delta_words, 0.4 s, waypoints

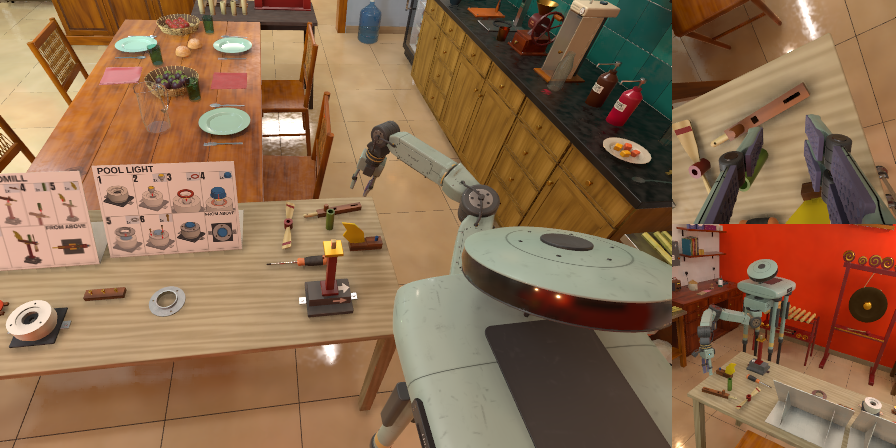R 145 880 1009, -21 97 9, 94 22 -25, 40. Base. Camera 1020, 5 73 68, 100 -7 0

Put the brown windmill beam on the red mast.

R left 53 down 20 away 3 tipnear 2 cw 27 tipright 10 B500500500
